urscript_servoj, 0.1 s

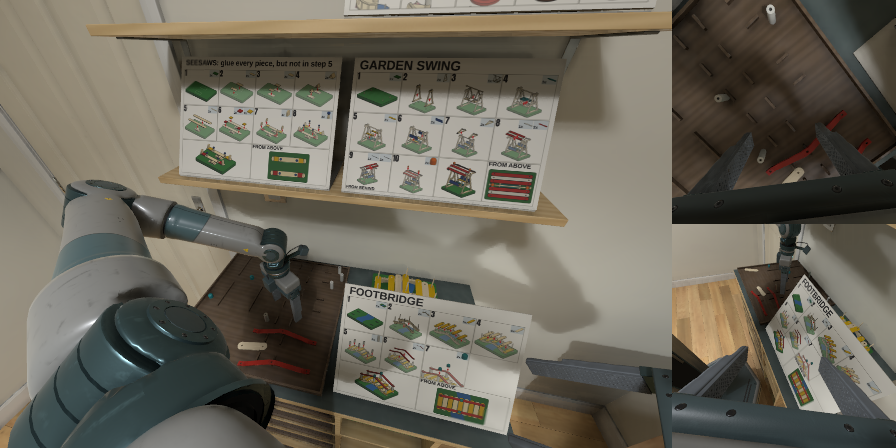R joints 53 44 -41 142 -87 78 -3, 393 -60 344, -1 71 -71, 100 1 0, 113. L joints 35 88 -66 126 -112 65 40, 358 485 81, 2 -1 -100, -4 -100 1, 99. Torso joints 822. Base. Head 42 36. Camera 119 60 743, 60 54 -59, 67 -74 0
servoj([0.9283, 0.7728, -0.7075, 2.4820, -1.5182, 1.3632, -0.0561]) # right
rq_move(31) # right
servoj([0.6027, 1.5389, -1.1533, 2.2033, -1.9528, 1.1314, 0.7024]) # left
rq_move(59) # left
set_torso([0.822])
set_base([0.000, 0.000, 0.0000])
set_head([0.7320, 0.6290])

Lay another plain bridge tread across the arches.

servoj([0.5454, 1.6268, -1.1999, 2.2681, -2.0064, 1.0416, 0.9512]) # left
set_base([0.000, 0.000, -0.0004])
